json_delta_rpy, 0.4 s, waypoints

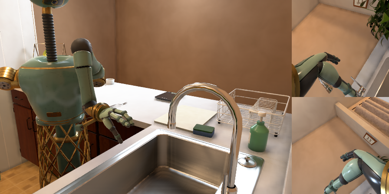R 398 -111 1371, -13 98 18, 92 5 40, 81, tips 13 -10 103, 18 89 104, 3 90 105. L 489 275 1119, 61 55 -58, -57 -21 -80, 81, tips 13 10 103, 17 -90 104, 4 -89 105. Camera 1096 232 1405, -95 17 -28, 17 99 1

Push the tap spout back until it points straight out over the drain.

{"done": true}
